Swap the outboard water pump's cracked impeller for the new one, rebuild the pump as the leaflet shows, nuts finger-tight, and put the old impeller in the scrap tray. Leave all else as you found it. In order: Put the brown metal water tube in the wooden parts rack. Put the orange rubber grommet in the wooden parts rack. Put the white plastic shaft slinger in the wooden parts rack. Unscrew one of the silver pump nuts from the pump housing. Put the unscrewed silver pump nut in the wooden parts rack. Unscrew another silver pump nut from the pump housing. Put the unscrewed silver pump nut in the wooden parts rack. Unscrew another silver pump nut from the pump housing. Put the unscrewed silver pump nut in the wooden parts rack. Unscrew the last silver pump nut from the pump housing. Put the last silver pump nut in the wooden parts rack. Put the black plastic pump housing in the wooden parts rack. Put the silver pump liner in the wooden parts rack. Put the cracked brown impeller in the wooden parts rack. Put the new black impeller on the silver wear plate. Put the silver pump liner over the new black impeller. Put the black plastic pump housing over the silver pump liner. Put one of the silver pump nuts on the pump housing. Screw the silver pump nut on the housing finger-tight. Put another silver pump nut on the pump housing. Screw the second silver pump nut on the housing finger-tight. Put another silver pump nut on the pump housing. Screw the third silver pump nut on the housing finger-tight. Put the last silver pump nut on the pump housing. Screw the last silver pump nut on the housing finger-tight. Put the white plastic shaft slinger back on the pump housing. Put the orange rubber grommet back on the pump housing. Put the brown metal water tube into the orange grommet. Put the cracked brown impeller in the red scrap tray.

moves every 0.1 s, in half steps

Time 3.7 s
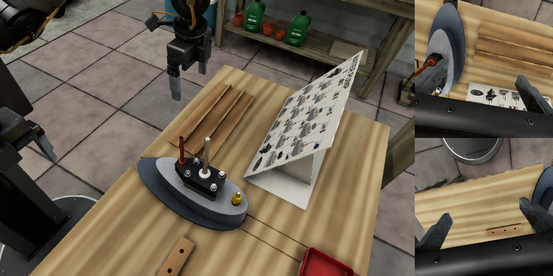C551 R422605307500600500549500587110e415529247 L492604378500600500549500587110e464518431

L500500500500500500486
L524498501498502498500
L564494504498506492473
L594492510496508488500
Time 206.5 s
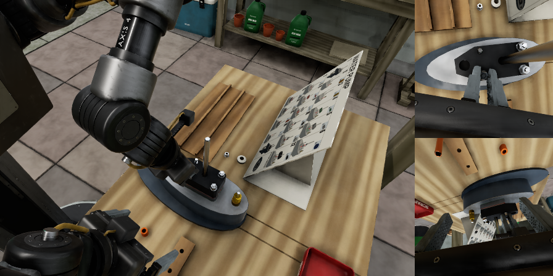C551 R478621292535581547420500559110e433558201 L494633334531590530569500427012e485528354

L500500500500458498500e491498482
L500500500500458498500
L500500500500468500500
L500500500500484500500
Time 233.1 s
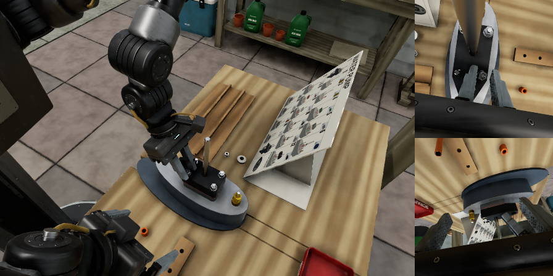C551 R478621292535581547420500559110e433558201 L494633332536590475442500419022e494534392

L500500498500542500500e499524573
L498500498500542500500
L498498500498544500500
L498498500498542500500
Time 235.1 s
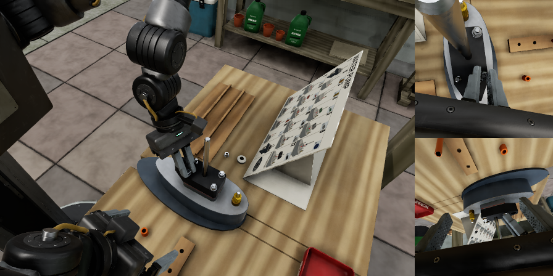C551 R478621291535581547420500559110e433558201 L494632332530590468427500432012e494537402

L502500502500458502500
L502500502500456500500
L502502502500458500500
L502502502500458500500e489472424
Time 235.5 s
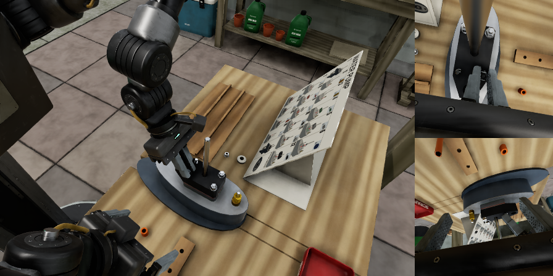C551 R478621292535581547420500559110e433558201 L494632332538590478450500413012e494532388

L502502502500458500500
L502502500500458500500
L502502500500456500500
L502500500500456500500
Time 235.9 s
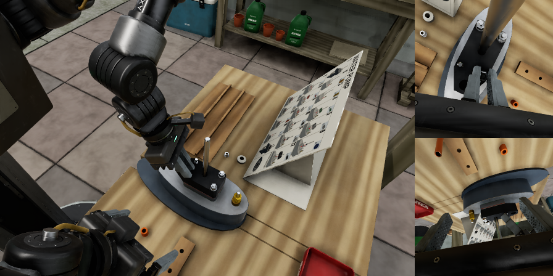C551 R478621292535581547420500559110e433558201 L494632332543590490479500402012e491527374

L502500500500458500500
L502500502500458500500
L502500502500458500500
L502500502500458500500
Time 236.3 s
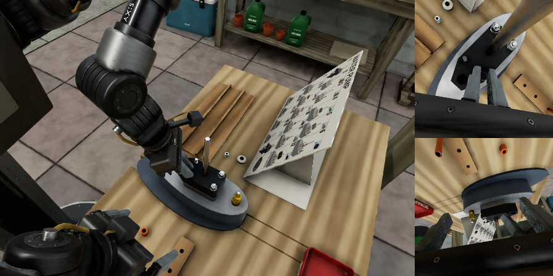C551 R478621292535581547420500559110e433558201 L494632333544590504508500400012e488526364

L502500502500458500500
L502500500500458500500e487496466
L500500500500458500500
L500500500500458500500
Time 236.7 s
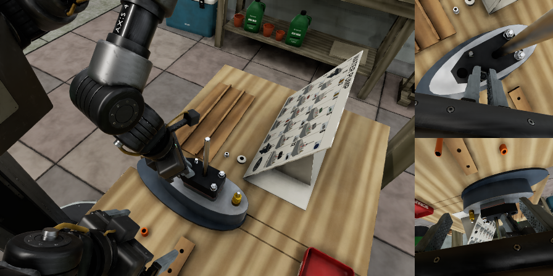C551 R478621292535581547420500559110e433558201 L494632333540590517538500407012e486526358

L500500500500460500500
L500500500500458498500
L500500500500458498500
L500500500498458500500
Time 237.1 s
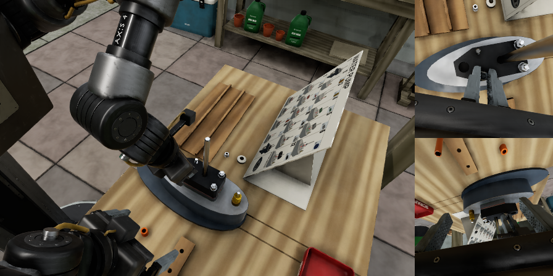C551 R478621292535581547420500559110e433558201 L494632334534590528563501423012e485527354

L500500500498460500500
L500500500498460500500
L500500502500458500500e498504490
L500500500500466500500e492496489
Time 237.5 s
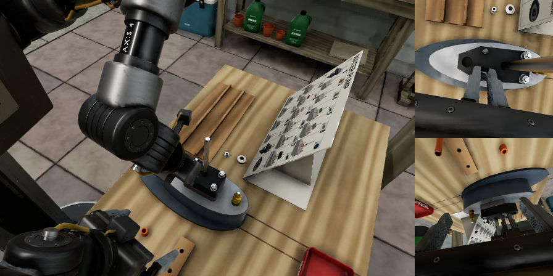C551 R478621292535581547420500559110e433558201 L494632334524590537583501444012e485529352

hold
hold
hold
hold
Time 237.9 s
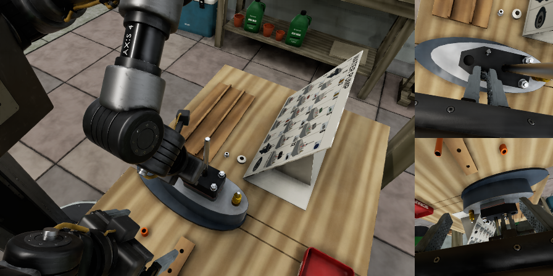C551 R478621292535581547420500559110e433558201 L494632334521590538587501451012e484528352

L502500500500500498515
L502500500500500498510
hold
hold
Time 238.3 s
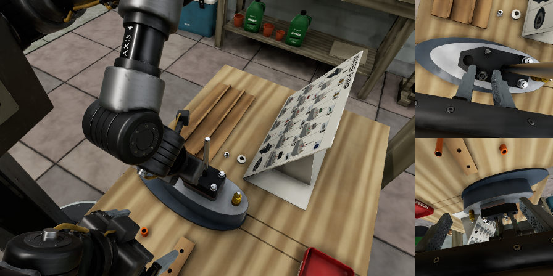C551 R478621292535581547420500559110e433558201 L494632334522590539587500451022e484528351

L500500500500504500500
L500500500500518500500
L500500498500532500500
L500498498498540500500
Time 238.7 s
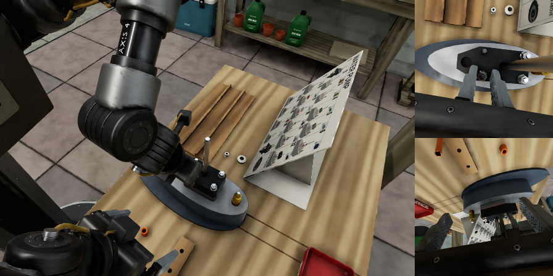C551 R478621292535581547420500559110e433558201 L494632334527590535579500439022e484528352

L500498500500542502500
L500500500500542500500
L502502500500542500500
L502502498500542500500e500488510
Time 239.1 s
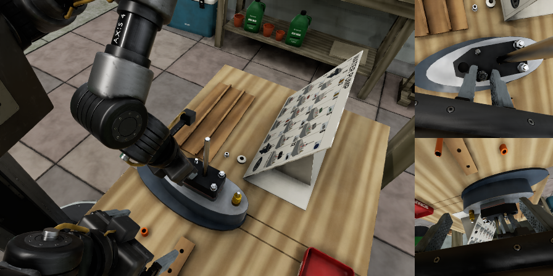C551 R478621292535581547420500559110e433558201 L494632334536590525557500418022e484526354

L500500498500542500500
L500500498500542500500
L498500498500542500500
L500500498500542500500
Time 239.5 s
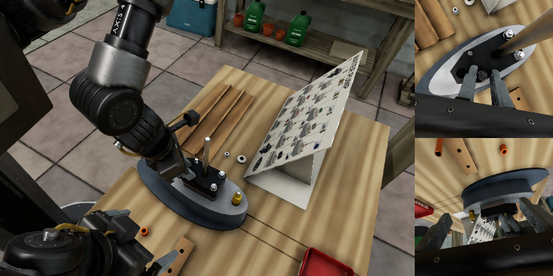C551 R478621292535581547420500559110e433558201 L494632333542590514531500405022e485524357

L500500498500542500500
L500500498500542500500
L498500500500542500500
L498500500498542500500e522518554
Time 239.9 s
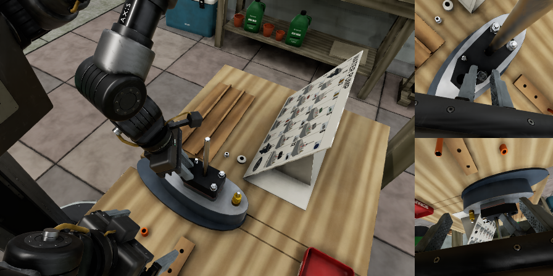C551 R478621292535581548420500559110e433558201 L494632333544590501501501400022e487525363

L498500498498542500500
L500500498500542500500
L500500498500542500500
L498500498500542500500
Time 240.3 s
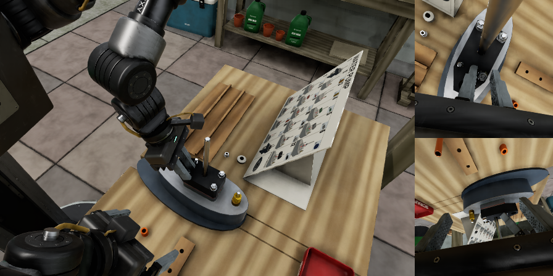C551 R478621292535581547420500559110e433558201 L494633332542590488472500404022e491528375

L498498500500542500500
L500498500500542500500
L502498500500542500500
L500500498500542502500
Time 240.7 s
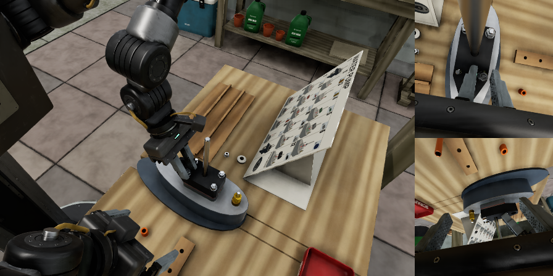C551 R478621292535581547420500559110e433558201 L494632332537590476445501417022e494533389

L498500498500542502500
L496500497498544500500
L496500497498544500500
L498500500500542500500
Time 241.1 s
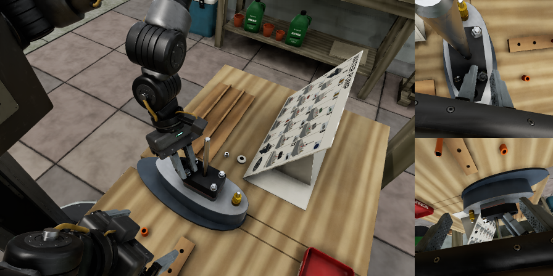C551 R478621292535581547420500559110e433558201 L494632331528590466423500437022e494539404

L498500500500540500500
L498502500500526500500
hold
L500500500
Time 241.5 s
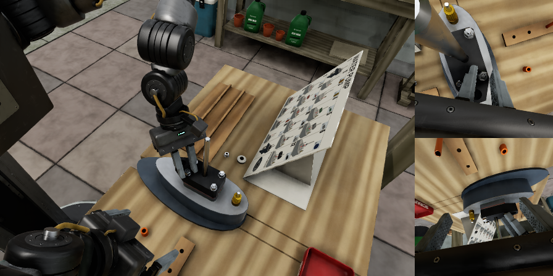C551 R478621292535581547420500559110e433558201 L493633332522590462414500449022e494542411

hold
hold
L500500500500500500478
hold
hold
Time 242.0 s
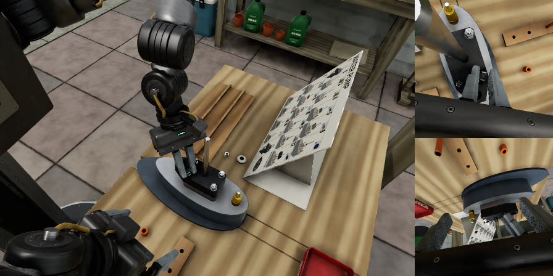C551 R478621292535581547420500559110e433558201 L493632332522590462414500449013e494542411

hold
hold
hold
L500500500500492500500
L502500500500476500500e503482470
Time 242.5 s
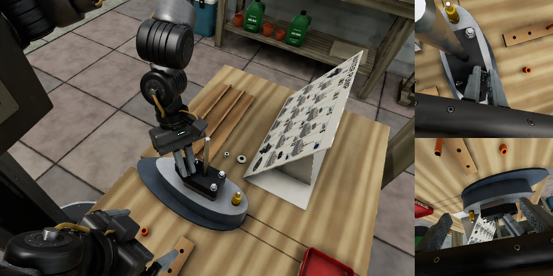C551 R478621292535581547420500559110e433558201 L493632332524590463416500446012e494542410

L502500502500462500500
L502500502500458500500
L502500502500458500500
L502500500500458500500
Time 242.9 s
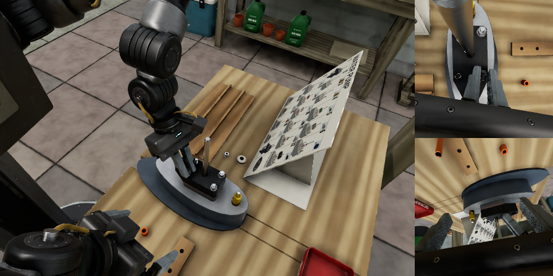C551 R478621291535581547420500559110e433558201 L494632332533590471435500424012e494537400

L504500501500458500500
L504500501500458500500
L504500501500458500500e491472426
L504500503500456500500
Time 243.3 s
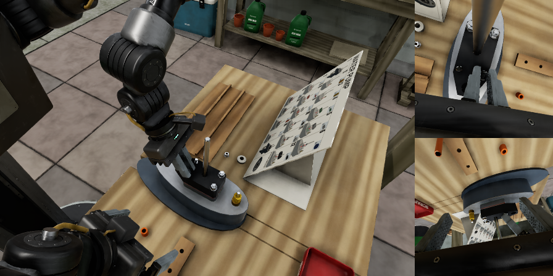C551 R478621292535581547420500559110e433558201 L494632332540590483460500408012e493532385

L504500503500456500500
L504500503500458500500
L502500500500458500500
L502500500500458498500
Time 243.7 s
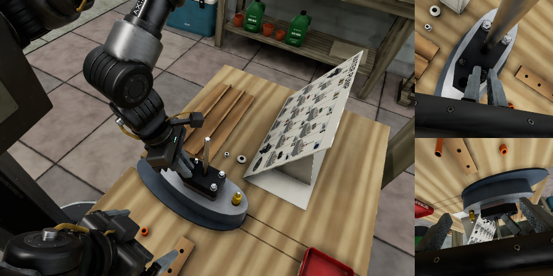C551 R478621292535581547420500559110e433558201 L494632333543590495489500401012e491528372

L500500500500458498500
L500502502500458500500
L500502502500458500500e486494461
L500502502500458500500
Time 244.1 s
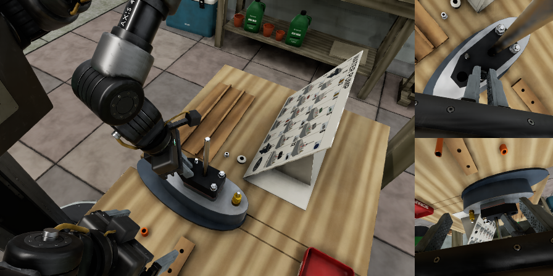C551 R478621292535581547420500559110e433558201 L494632333543590509519500402012e488527363

L500502502500458500500
L500502502500458500500
L500502502500458500500
L500502502500458500500
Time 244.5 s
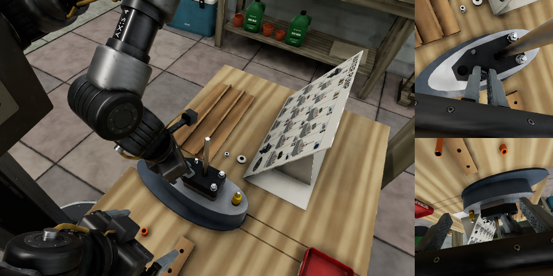C551 R478621292535581547420500559110e433558201 L494632333539590521547500412012e486527357

L500502502500458500500
L498502502500458500500e495500483
L498502502500458500500e486488476
L500502502500458500500
